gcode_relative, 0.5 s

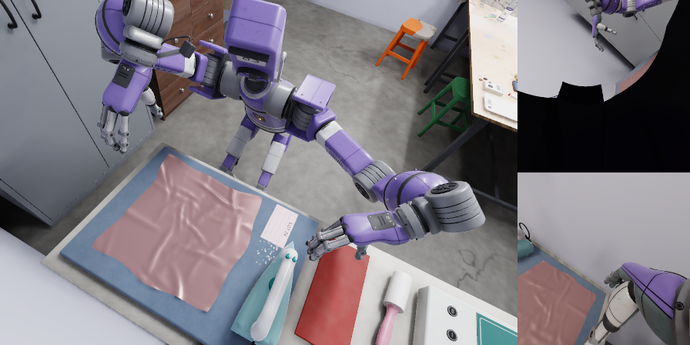R 544 -87 1128, 0 0 -100, 100 0 0, 96, tips 15 -12 123, 21 106 124, 4 106 125, -13 107 122. L 551 395 1055, 34 -11 -93, -37 90 -24, 96, tips 15 12 123, 21 -106 124, 4 -106 125, -13 -107 122. Camera 809 266 1563, -56 -16 -81, -44 89 13

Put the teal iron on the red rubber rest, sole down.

T1 G91 G1 X0.0 Y-0.2 Z0.0
T2 G91 G1 X32.0 Y-49.6 Z-3.8 A9.8 B-1.2 C-16.3 S96.0
